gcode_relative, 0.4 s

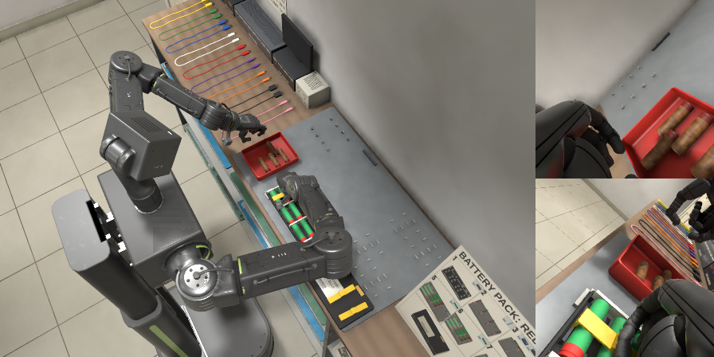R 430 72 33, 0 3 -100, 1 100 3, 0, tips 14 34 89, 16 42 90, 5 36 60, -9 34 53, -18 33 48. L 430 272 101, 10 -1 -99, -99 10 -10, 13, tips 14 -21 90, 14 -57 92, 5 -36 62, -9 -34 55, -18 -32 50. Base. Camera 103 -617 1370, 19 49 -85, 88 -47 -7

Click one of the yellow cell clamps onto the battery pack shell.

T1 G91 G1 X-0.1 Y-0.2 Z12.6
T1 M100 (thumb) -1.2 -9.7 4.8
T1 M100 (index) -2.0 10.9 5.5
T1 M100 (middle) -0.5 0.1 0.2
T1 M100 (ring) 1.1 0.0 0.0
T1 M100 (little) -0.3 0.6 0.3
T2 G91 G1 X0.0 Y0.0 Z0.0 A0.0 B0.0 C0.0 S12.4
